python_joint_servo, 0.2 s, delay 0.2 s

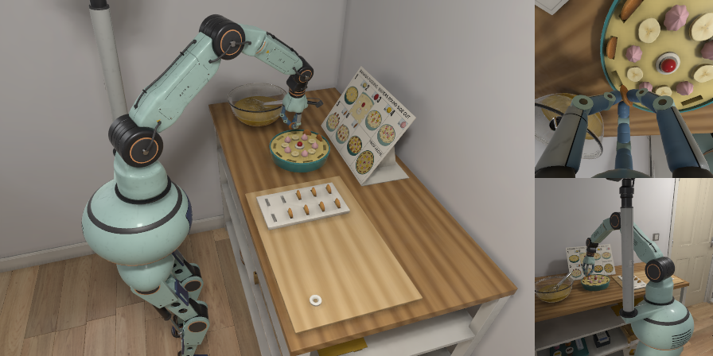R joints -21 43 80 14 49 156, 554 270 113, 1 23 -97, -82 -56 -14, 8, tips 0 -12 146, 11 7 147, -9 5 146. Torso joints 320. Base. Camera 104 -980 921, 21 74 -63, 96 -27 0
arm.servo_j([-0.367, 0.752, 1.398, 0.250, 0.851, 2.731])
arm.gripper.move(0.008)
arm.move_thumb(0.000, -0.012, 0.146)
arm.move_index(0.011, 0.007, 0.147)
arm.move_middle(-0.009, 0.005, 0.146)
torso.move(0.320)
base.move(0.000, 0.000, 0.000)

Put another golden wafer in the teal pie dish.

arm.servo_j([-0.391, 0.822, 1.313, 0.273, 0.850, 2.864])
arm.gripper.move(0.000)
arm.move_thumb(0.000, -0.010, 0.145)
arm.move_index(0.004, 0.002, 0.143)
arm.move_middle(-0.006, 0.006, 0.144)
